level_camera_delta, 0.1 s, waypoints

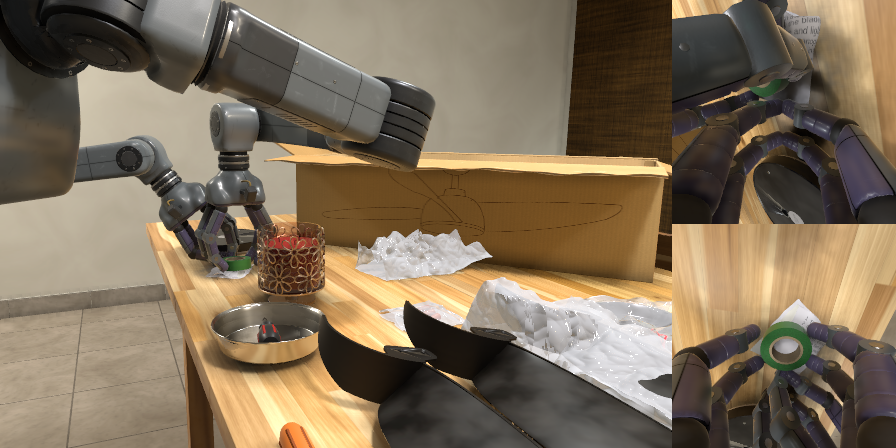R -198 269 1073, 0 100 0, -85 0 -53, 54, tips 22 -36 176, 22 37 176, -22 36 176, -22 -36 176. L -230 278 1137, 60 80 5, -80 61 0, 0, tips 22 4 175, 22 -8 176, -22 -8 175, -22 5 175. Camera 296, 0 18 98, 100 0 0

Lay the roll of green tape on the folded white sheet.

R501482500500500500506t500499500i500505501m500500501r500500500 L500502500499499501501t500481490i500529484m500529484r500472483
